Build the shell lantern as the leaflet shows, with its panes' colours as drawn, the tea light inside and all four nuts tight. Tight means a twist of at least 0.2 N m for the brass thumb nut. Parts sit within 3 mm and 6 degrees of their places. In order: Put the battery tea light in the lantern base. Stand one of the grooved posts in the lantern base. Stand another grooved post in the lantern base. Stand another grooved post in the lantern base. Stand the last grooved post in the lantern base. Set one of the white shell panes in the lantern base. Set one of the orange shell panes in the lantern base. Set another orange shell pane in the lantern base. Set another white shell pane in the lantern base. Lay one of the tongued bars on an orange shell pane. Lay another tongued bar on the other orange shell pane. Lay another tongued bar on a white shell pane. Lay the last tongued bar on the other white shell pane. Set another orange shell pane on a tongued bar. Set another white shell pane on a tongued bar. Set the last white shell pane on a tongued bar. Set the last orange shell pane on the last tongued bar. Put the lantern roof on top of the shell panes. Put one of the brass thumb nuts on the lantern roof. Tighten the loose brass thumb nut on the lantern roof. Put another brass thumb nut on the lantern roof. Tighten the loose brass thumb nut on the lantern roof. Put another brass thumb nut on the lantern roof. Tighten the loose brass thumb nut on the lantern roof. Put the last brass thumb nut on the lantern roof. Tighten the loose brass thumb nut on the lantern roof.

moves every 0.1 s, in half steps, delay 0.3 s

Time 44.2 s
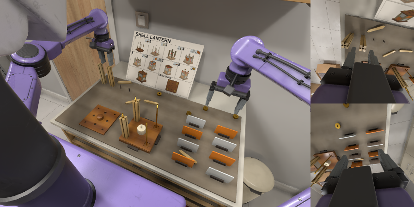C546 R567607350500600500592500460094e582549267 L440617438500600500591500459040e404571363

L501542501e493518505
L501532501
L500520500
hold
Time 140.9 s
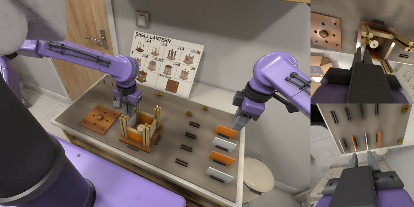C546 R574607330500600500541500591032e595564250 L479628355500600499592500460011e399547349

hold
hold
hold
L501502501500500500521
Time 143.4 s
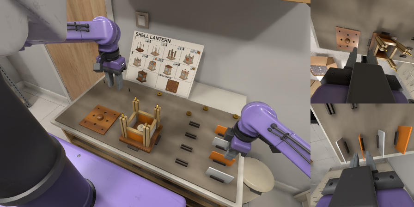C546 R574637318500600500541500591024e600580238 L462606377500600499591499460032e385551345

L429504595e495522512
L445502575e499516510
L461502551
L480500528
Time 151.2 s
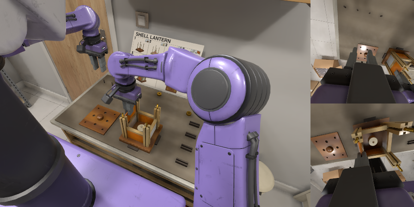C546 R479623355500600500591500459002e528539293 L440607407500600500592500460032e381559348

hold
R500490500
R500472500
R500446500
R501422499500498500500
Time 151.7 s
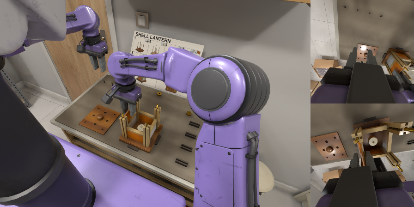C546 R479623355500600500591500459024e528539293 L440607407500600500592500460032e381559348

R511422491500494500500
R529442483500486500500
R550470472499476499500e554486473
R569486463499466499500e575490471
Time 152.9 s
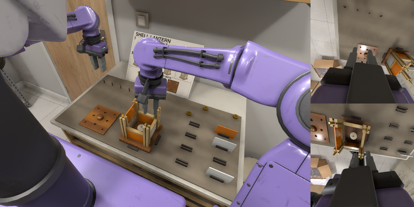C546 R502606341499600501600501498024e553533277 L440607407500600500592500460032e381559348

R573536455499462499500
R583542451499458499500e581546455
R585546448499458499500e585556451
R585546448500456500500
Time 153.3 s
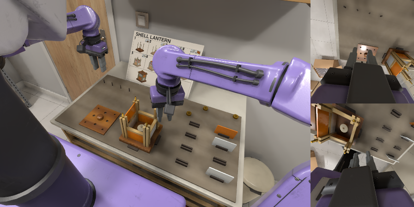C546 R514608334500600501598500519024e566536270 L440607407500600499592500460032e381559348

R584546449499456499500
R581546449499456499500
R584544449499456499500
R587542449499456499500e557588422
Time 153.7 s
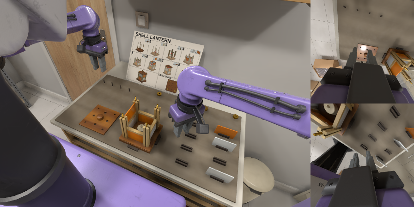C546 R529616325499600501589500545024e582546261 L440607407500600499592500460032e381559348

R588542448499458499500
R587544446499458499500
R582544448499458499500
R578542450499458499500
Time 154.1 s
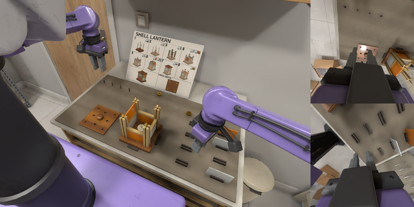C546 R544624316499600500573500568024e593559248 L440607407500600499592500460032e381559348

R567538459499464499500
R550532469500474497500
R529524483500486497500
R512512492
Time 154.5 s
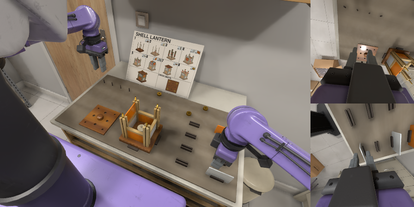C546 R560632306499600500552501585024e599579232 L440607407500600500592500460032e381559348

R504504498499498499500
hold
hold
hold
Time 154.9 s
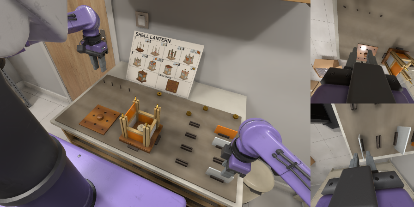C546 R567637302499600500542500591024e599589225 L440607407500600500592500460032e381559348

R500516500
R499534499
R499544499
R499540499
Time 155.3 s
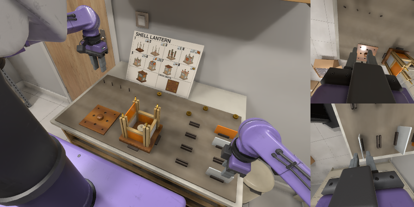C546 R567637302500600500541500591024e599589225 L440607407500600500592500460032e381559348

R499526499
hold
hold
R500500500500500500476
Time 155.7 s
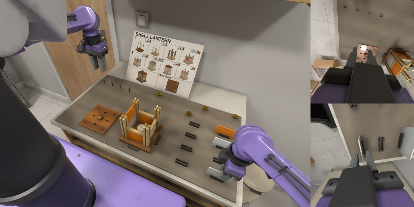C546 R566645302500600499541501591024e599590225 L440607407500600500592500460032e381559348

hold
hold
hold
R500496500
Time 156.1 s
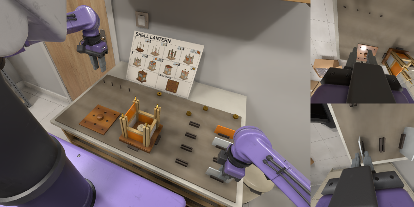C546 R566645302500600500541501591003e599591224 L440607407500600500592500460032e381559348

R500480500
R499460499
R492436506
R480420517
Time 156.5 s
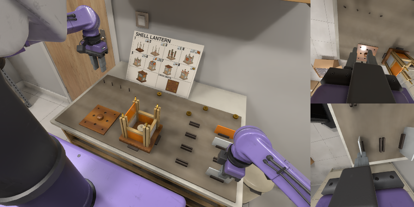C546 R566645302500600500541501591002e599591224 L440607407500600500592500460032e381559348

R458418537
R436428555
R424434569500500500500e480382596
R418436572e471396598
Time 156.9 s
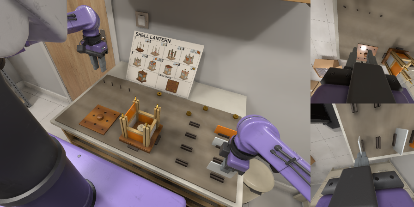C546 R564633304500600500541500591002e599586227 L440607407500600500592500460032e381559348

R416436572e459408595
R416436572e449416592
R414436573e441426589
R413436575e438434586
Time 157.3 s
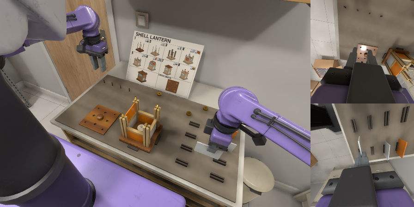C546 R551620316501600499541501591002e596564243 L440607407500600500592500460032e381559348

R414438576e433444582
R417440576e429452578
R416442575e424462574
R416446575e420470573
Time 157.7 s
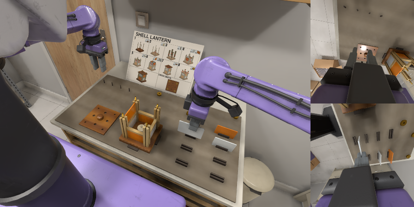C546 R535609329501600499541501591002e585550260 L440607407500600500592500460032e381559348

R417458573e421480572
R418472572e423490570
R419486575e420500573
R417498576
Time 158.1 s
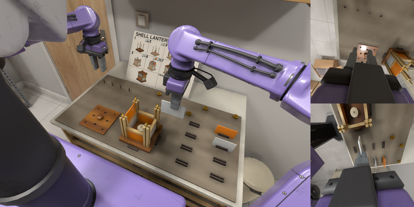C546 R519598343500600499541501591002e571542274 L440607407500600500592500460032e381559348

R424516569
R439532555
R463548534
R485554516
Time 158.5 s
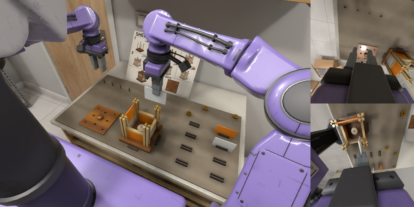C546 R504596356500600499541501591002e555541288 L440607407500600500592500460032e381559348

R500546506
R504530501
R503514500
R500506500500498500500
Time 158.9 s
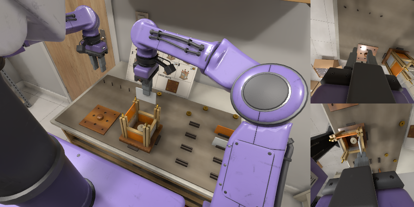C546 R497604362500600499541501591002e548544295 L440607407500600500592500460032e381559348

hold
hold
hold
R503508500
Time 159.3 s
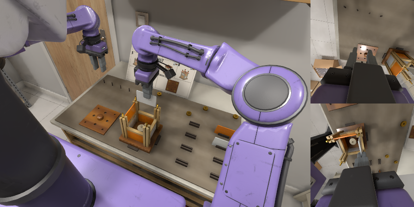C546 R497607362500600500541500591002e548545296 L440607407500600500592500460032e381559348

R503516500500502500500e509508505
R503514500
hold
R500502500
hold
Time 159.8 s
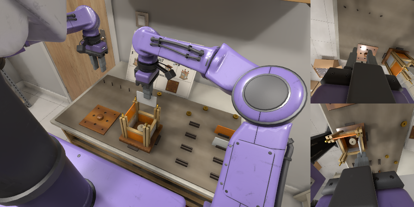C546 R498608362500600500541500591002e549546296 L440607407500600500592500460032e381559348

hold
R500518500
R503538500
R503558500
R500564500
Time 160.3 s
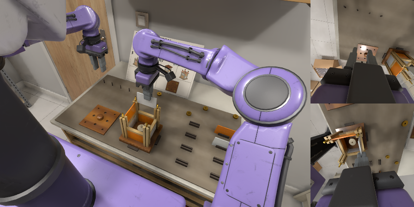C546 R498609362500600500541500591002e549546297 L440607407500600500592500460032e381559348

R500552500
R501536501
R501518501
hold
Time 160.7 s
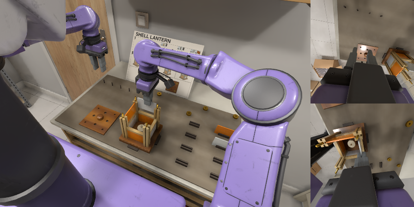C546 R498618362499600500541501591002e550549298 L440607407500600500592500460032e381559348

hold
hold
R501502501500500500522
hold
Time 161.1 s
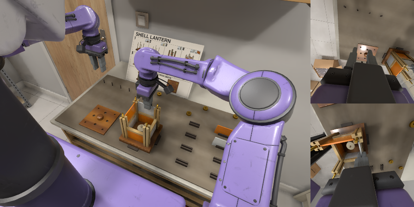C546 R498623362500600500541501591002e551550300 L440607407500600500592500460032e381559348

R500502500
hold
R500488497
R501472496e503494494
R501448496e502488489
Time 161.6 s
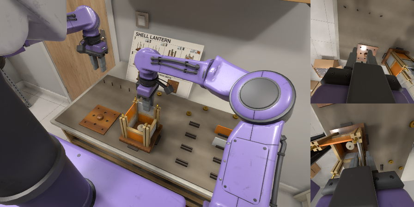C546 R498623363499600499541501591024e551550300 L440607407500600499592500460032e381559348

R503426497e496480483
R507424498e495478482
R513440498e501482484
R529466492e516488482
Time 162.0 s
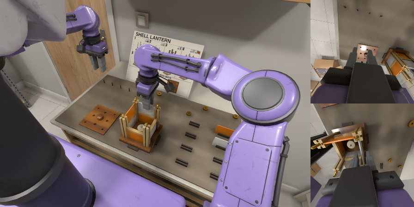C546 R498619362500600500541501591024e551549298 L440607407500600500592500460032e381559348

R553484483e537492474
R578500474e561498463
R600510464e577502454
R613520459e584508446
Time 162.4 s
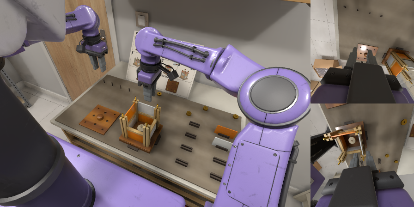C546 R500607361500600500541500591024e552545295 L440607407500600500592500460032e381559348

R616532459e584518444
R614542461e580526445
R611546461e575532444
R610548462e570534444
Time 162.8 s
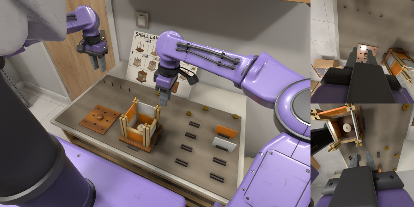C546 R517608356499600500541500591024e565545287 L440607407500600500592500460032e381559348

R609546461e565538443
R607546462e560540443
R607546465e554544444
R609548467e547546445
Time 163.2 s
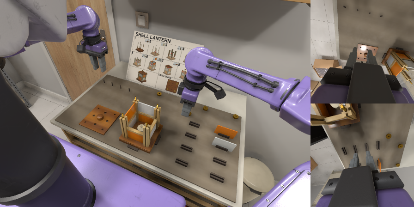C546 R538616349499600500541500591024e579551276 L440607407500600499592500460032e381559348

R610548465e543546441
R607548462e538548440
R604546463e533548443
R588542469e525542455
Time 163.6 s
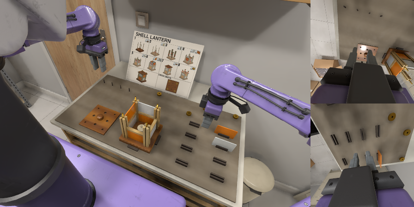C546 R558625342499600500541500591024e590559265 L440607407500600500592500460032e381559348

R563536479
R533526487
R514514494
hold
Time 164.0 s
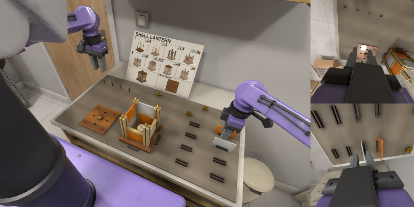C546 R577633336499600500541501591024e596568255 L440607407500600500592500460032e381559348

hold
hold
R500518500
R501534499
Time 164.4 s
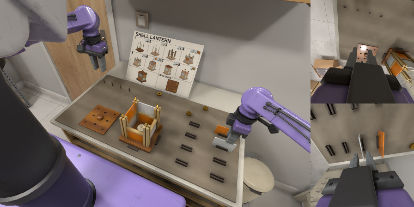C546 R581637334499600500541501591024e597570252 L440607407500600500592500460032e381559348

R501546499
R500542500
R500528500501502499500
hold
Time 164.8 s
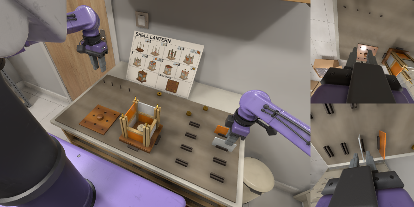C546 R581641334500600499541501591024e598571253 L440607407500600500592500460032e381559348

R500502500
R500500500500500500476
hold
hold
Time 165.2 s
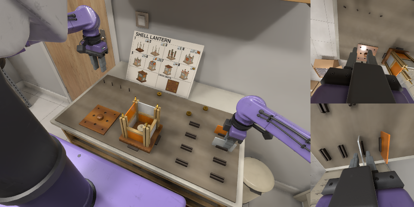C546 R581645334500600500542500591024e598572254 L440607407500600500592500460032e381559348

hold
R500496500
R500480500
R499460499
R487436499
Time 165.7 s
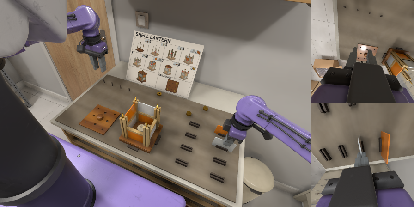C546 R581645334500600500542500591002e598572254 L440607407500600500592500460032e381559348

R472418499e491472498
R442418499e486464506
R415426498e481458515
R397436501e473450527
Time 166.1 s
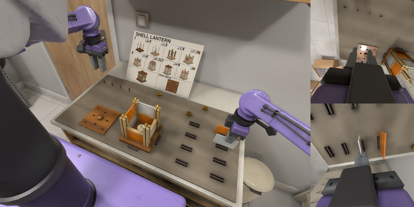C546 R580637334500600500542500591002e597570253 L440607407500600500592500460032e381559348

R390440505e469448534
R388440507
R390438508
R390438508
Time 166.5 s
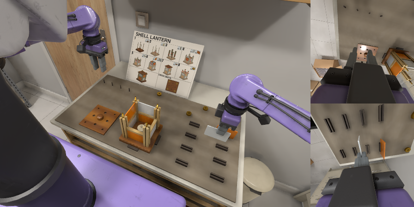C546 R565624334501600500542500591002e594563255 L440607407500600500592500460032e381559348

R389438510
R387438508e444450541
R387438508
R387440505
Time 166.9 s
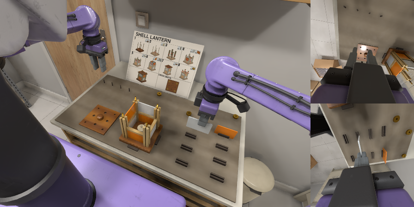C546 R545612335501600500542500591002e586552261 L440607407500600500592500460032e381559348

R387446505
R380458507
R374470510e422470548
R370484512e420478552
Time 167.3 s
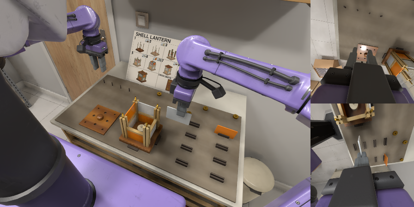C546 R524601337501600500542500591002e575542268 L440607407500600500592500460032e381559348

R374494510500498503500
R396514508
R422530505
R455546502
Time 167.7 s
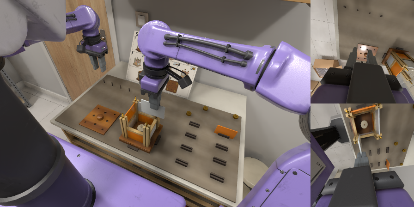C546 R501596338501600499542500591002e560536276 L440607407500600500592500460032e381559348

R480552501
R497544500
R501530501
R500516500
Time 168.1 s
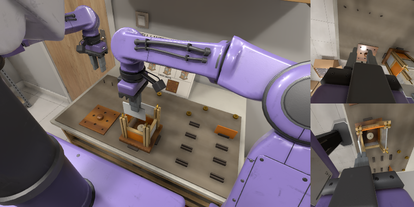C546 R488602339500600499541501591002e550535283 L440607407500600500592500460032e381559348

hold
hold
hold
R503506500
